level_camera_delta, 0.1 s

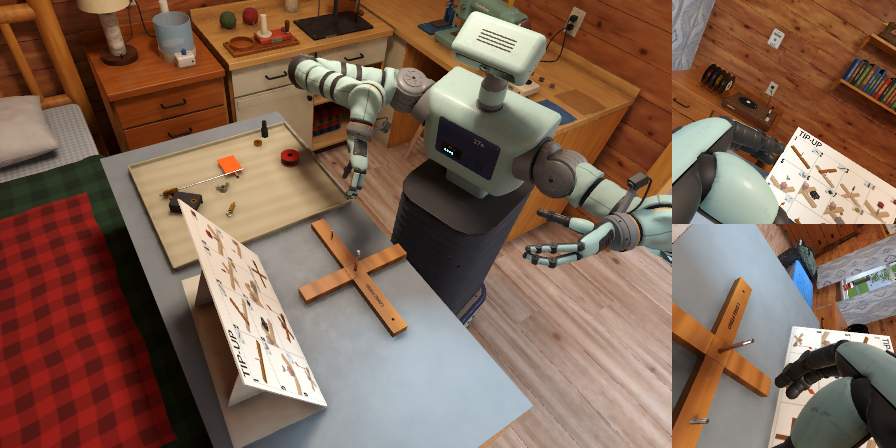R 78 726 797, -31 95 -6, 12 -2 -99, 56, tips 12 5 105, 20 74 106, 6 74 105. L 373 532 491, -86 24 45, 46 -1 89, 81, tips 13 10 103, 18 -89 104, 3 -89 105. Base. Camera 913, 5 74 67, 100 -7 0

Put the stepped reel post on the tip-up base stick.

R469478552502517495501t500500500i500501500m500500500 L500500500500500500500 B500500500
